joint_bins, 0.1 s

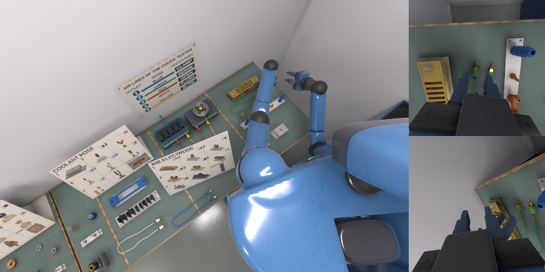R joints -1 16 108 16 -72 88, 672 -150 180, 77 27 -57, -61 5 -79, 32. L joints -21 50 50 8 -93 -51, 672 -42 84, 5 -17 -98, -96 -30 0, 32. Torso joints 651. Base. Camera 7 364 1157, 33 2 -94, -8 -100 -5

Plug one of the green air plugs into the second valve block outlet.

128 128 128 128 128 128 88 128 129 122 126 132 129 87 128 128 128 128
